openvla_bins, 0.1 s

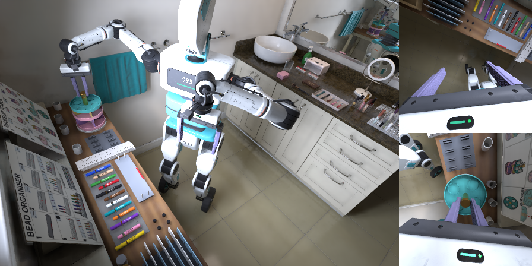R -632 -213 1220, -11 72 68, -94 15 -31, 31. L -10 41 846, -10 72 68, -92 -34 22, 128. Base. Camera 961, 10 -72 -68

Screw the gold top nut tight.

128 128 128 124 158 156 0 128 128 128 128 128 128 255 128 128 128
